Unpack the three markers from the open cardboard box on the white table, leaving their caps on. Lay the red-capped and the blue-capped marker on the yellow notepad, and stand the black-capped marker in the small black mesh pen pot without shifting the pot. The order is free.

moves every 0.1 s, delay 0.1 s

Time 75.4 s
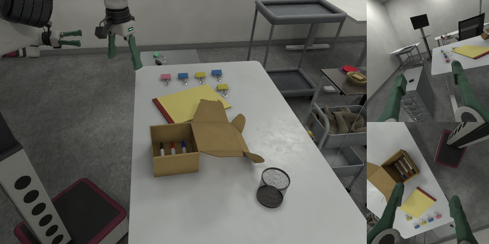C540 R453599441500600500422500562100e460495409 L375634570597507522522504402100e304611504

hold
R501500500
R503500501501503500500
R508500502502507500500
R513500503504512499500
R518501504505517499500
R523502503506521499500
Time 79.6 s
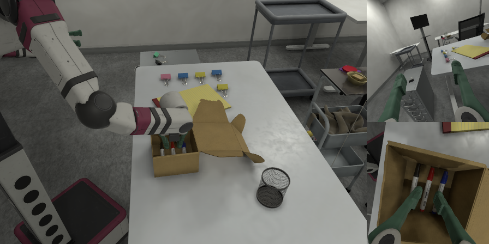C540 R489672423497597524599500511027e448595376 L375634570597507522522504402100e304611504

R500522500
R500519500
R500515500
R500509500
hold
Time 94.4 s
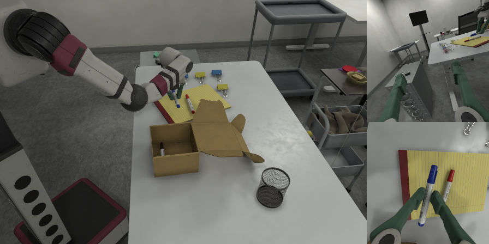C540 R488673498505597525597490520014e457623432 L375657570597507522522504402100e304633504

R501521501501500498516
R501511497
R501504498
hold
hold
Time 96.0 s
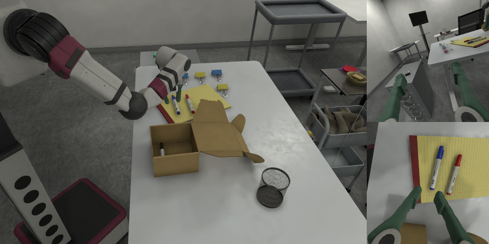C540 R486662476505598517598492517035e461621411 L375657570597507522521504402100e304633504

R492489441492503504500
R493489441492503503500
R493490443492503502500
R493490446493503502500
R494492456495502502500
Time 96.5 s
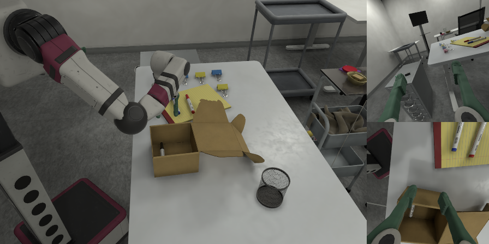C540 R482656445502600504599498512050e463608384 L375657570597507522521504402100e304633504

R496495469
R498497484
R499499495499500501500
hold
hold
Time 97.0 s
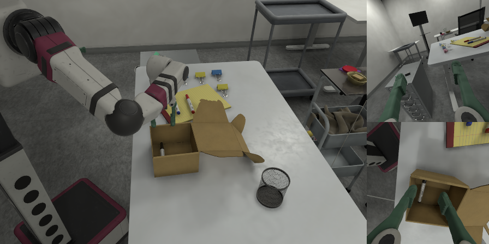C540 R480654434500600500599500511050e463600377 L375657570597507522522504402100e304633504

R500513500
R500527500500499500500
R500537500
R501541500
R500541500
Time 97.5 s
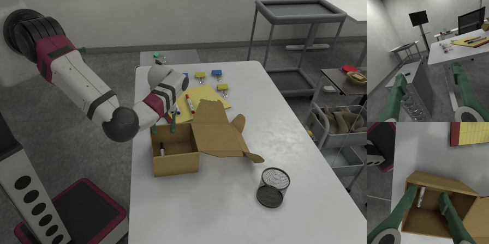C540 R480667434500600500599500512050e457612379 L375657570597507522522504402100e304633504

R500538500
R500528500
R500518500
R500508500
R500502500
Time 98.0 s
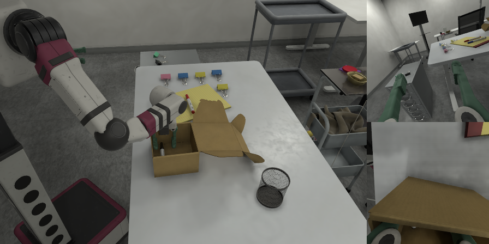C540 R480683434500600500599500512050e451619383 L375657570597507522522504402100e304633504

hold
R500500499500500500460
R500500500500500500460
R500500500500500500460
hold
R500500500500500500460
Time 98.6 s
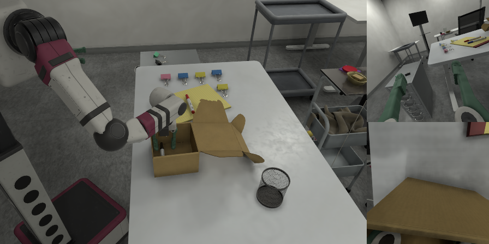C540 R480683434500600500599500512039e451619382 L375657570597507522522504402100e304633504

R500499500500500500466
hold
hold
hold
hold
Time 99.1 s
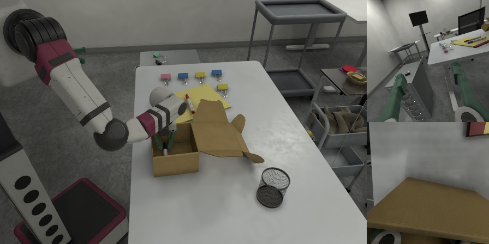C540 R480683434500600500599500512013e451619382 L375657570597507522522504402100e304633504

R500499500
R500491499
R500481498
R500470498
R500462499
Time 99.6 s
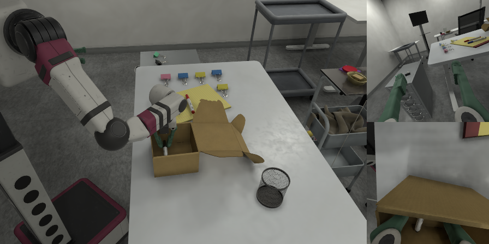C540 R480677433500600500599500512013e454614380 L375657570597507522522504402100e304633504

R500459500
R500459501
R500465501
R500474500
R500486500
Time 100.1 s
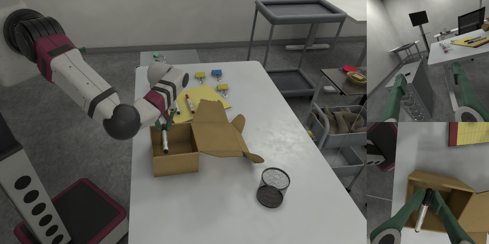C540 R480656433500600500599500512013e463601376 L375657570597507522522504402100e304633504

hold
hold
hold
R499489505504500505500
R499478511510501510500
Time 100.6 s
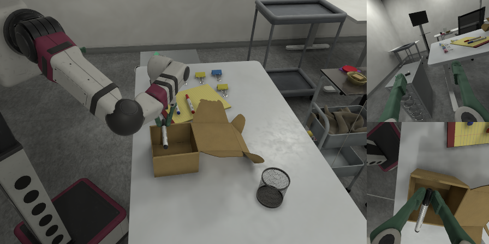C540 R480652434497600502599503512013e464598376 L375657570597507522522504402100e304633504

R503476519516502514500
R508478525522503516500
R517477527525506513500
R527476526527509509500
R538475522528512505500
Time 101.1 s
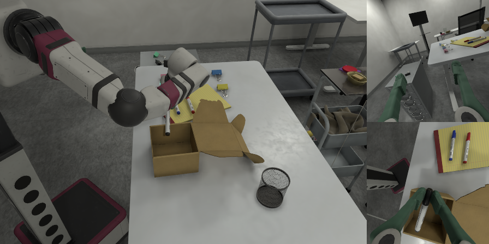C540 R487639447476588542597523509013e467592375 L375657570597507522522504402100e304633504

R547475516527515502500
R555475507525517498500
R560476499523519495500
R562478490520521493500
R561480483517522492500
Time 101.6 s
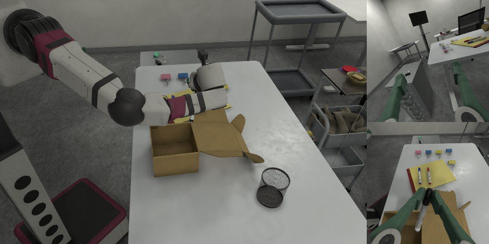C540 R517625449497560580597520488013e466591375 L375657570597507522521504402100e304633504

R559481475514522492500
R557483469512522491500
R555485463510522490500
R552487457508523491500
R547488452506523491500
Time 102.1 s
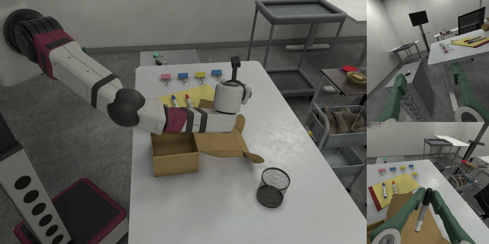C540 R547616431539539584588511454013e466591375 L375657570597507522521504402100e304633504

R543489448504523491500
R539491445503523492500
R535492442502522493500
R530493440501522493500
R525494440500522493500
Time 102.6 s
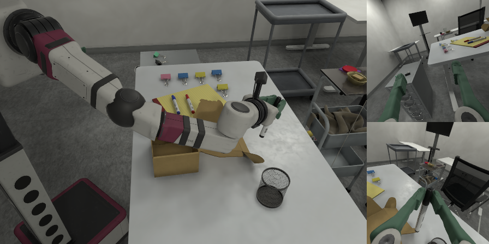C540 R567610401573527562564504423013e466591374 L375657570597507522522504402100e304633504

R518496446500519495500
R511498457500515497500
R506499476499509498500
hold
hold
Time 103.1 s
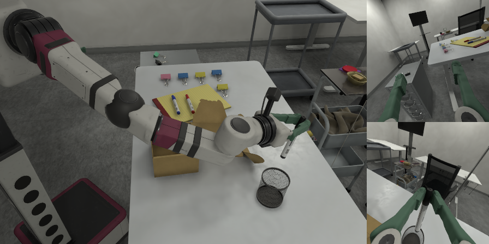C540 R572609383587523545546500411013e466591373 L375657570597507522522504402100e304633504

hold
hold
hold
R500502500 L500501500
R500506500e501506501 L500506500e500505500
R500511500e500512500 L500511500e500512500
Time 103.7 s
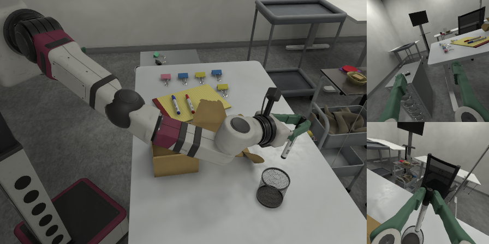C540 R572609383587523545546500411013e466592374 L375657570597507522522504402100e304634504

R500516500e500517499 L500516500e499518500
R500521500e500521501 L500521500e500521500
R500526500e501525504 L500526500e503522501
R500525500e501524504 L500525500e503521501
R500521500e501521502 L500521500e501520500
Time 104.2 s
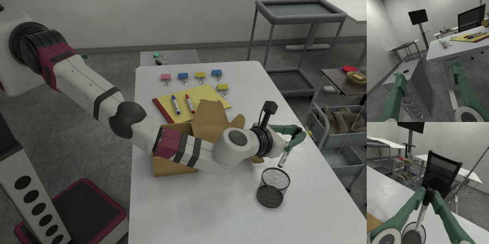C540 R572621383587523545546500411013e466604375 L375669570597507522521504402100e305645504

R500519500e500520500 L500520500e500519500
R499520500e500520500 L499520500e500520500
R500519500e500519500 L500519500e500520500
R500519500e500520500 L500519501e500520500
R500518500e500519499 L500519501e499520500
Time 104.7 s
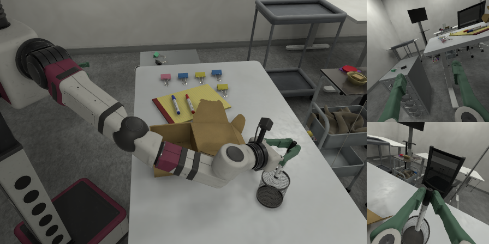C540 R572632383587523545546500411013e466615375 L375680570597507522522504402100e305656504

R500519499e500520499 L500519500e499520500
R500520500e500521501 L500521500e500521500
R500520500e500521500 L499521500e500521500
R500521500e500521500 L500521500e500521500
R500520500e500521500 L500520500e500521500
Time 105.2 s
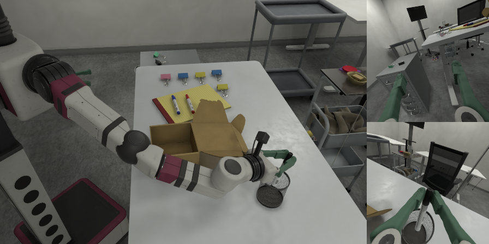C540 R572643383587523545546500411013e466627375 L375691570597507522521504402100e305668504

R500521500e500521500 L500521500e500521500
R500519500e499520499 L500520500e499521500
R499515500e498517496 L500516500e497520499
R499510500e498512496 L499510500e496514499
Le498506499
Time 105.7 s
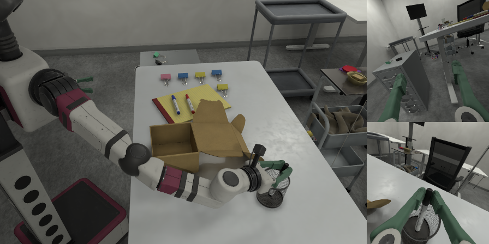C540 R572653383587523545546500411013e466636374 L375701570597507522522504402100e304678504

hold
hold
hold
hold
R499506500
R499509500
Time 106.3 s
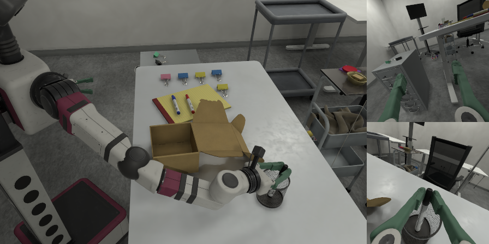C540 R572654383587523545546500411013e465637374 L374702570597507522522504402100e304678504

R499503500
R500499500500500501523
R501498500
hold
R499499500
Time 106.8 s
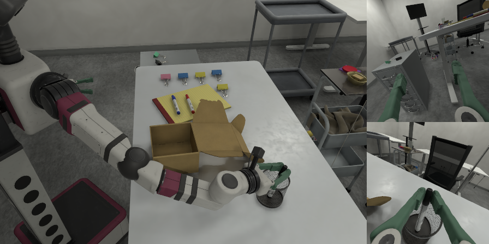C540 R572655383586523545546500411013e465636373 L375702570597507522522504402100e304678504

hold
hold
hold
hold
hold
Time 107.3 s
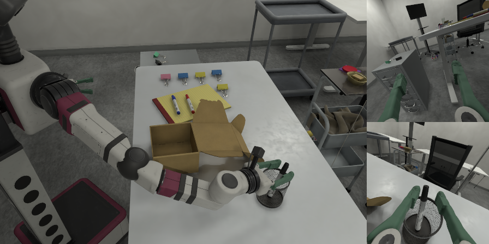C540 R572654383586523545546500411036e465636373 L375702570597507522522504402100e304678504

hold
R500485500
R500470499
R499457499500500499500
R499452500500500499540
R499459501500500500540e498452490
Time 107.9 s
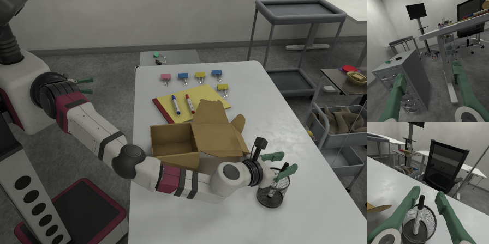C540 R572640382587522545546500411036e463621365 L375702570597507522522504402100e304678504

R500470501500500500540e499455497 Le500500500
R501485501500500500540e500472501 L501500500
R501496501500500500540e501491502
R501499499501501500540
R501500499501501500540
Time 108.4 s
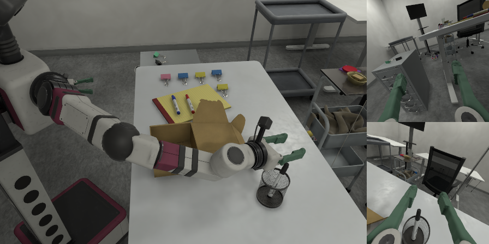C540 R572629383586523545546500411057e463608365 L375702570597507522522504402100e304678504

R500499500500500500538
hold
R500500500
hold
hold
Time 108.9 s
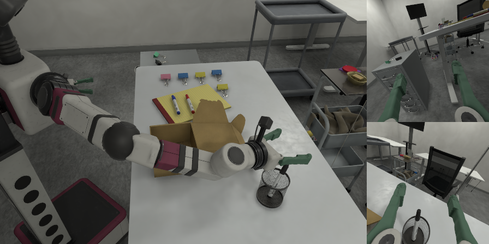C540 R572629383586523545546500411100e463608365 L375702570597507522522504402100e304678504

hold
hold
hold
hold
hold
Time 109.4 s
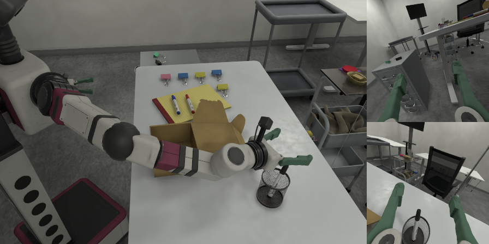C540 R572629383586523545546500411100e463608365 L375702570597507522522504402100e304678504

hold
hold
hold
hold
hold
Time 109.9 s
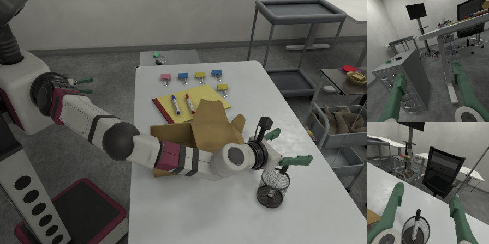C540 R572629383586523545546500411100e463608365 L375702570597507522522504402100e304678504

done
